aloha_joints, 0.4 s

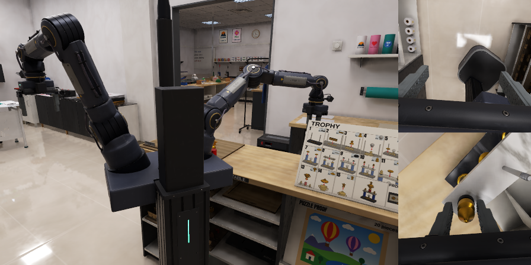R joints 72 41 -68 58 49 85 -35, -46 -741 1058, 0 1 -100, -100 0 0, 37. L joints 10 -11 -17 100 -21 81 4, 277 439 1184, 0 0 -100, 50 -86 0, 110. Torso joints 591. Base. Camera -874 255 1361, 88 -40 -27, -41 -91 0
[0.180, -0.183, -0.304, 1.750, -0.368, 1.406, 0.073, 1.00, 1.249, 0.709, -1.192, 1.016, 0.863, 1.485, -0.607, 0.33, 0.591, 0.000, 0.000, 0.000]

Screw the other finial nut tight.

[0.180, -0.183, -0.305, 1.751, -0.368, 1.404, 0.073, 1.00, 1.292, 0.657, -1.046, 1.015, 0.748, 1.436, -1.519, 0.33, 0.591, 0.000, 0.000, 0.000]
